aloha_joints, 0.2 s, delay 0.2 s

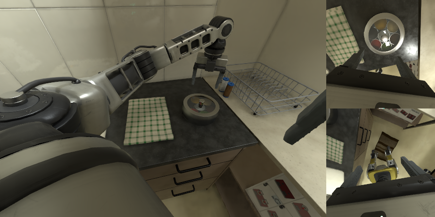R joints 120 25 -76 114 126 -101 96, 276 -50 1238, 0 0 -100, 0 -100 0, 110. L joints 78 33 -58 65 69 -109 53, 561 271 1071, 0 1 -100, 47 -89 -1, 90. Torso joints 485. Base. Head 46 43. Camera 98 59 1363, 51 52 -68, 72 -70 0
[1.366, 0.581, -1.009, 1.133, 1.204, -1.896, 0.927, 0.82, 2.087, 0.435, -1.330, 1.989, 2.198, -1.765, 1.676, 1.00, 0.485, 0.000, 0.000, 0.000, 0.800, 0.752]

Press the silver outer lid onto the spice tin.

done
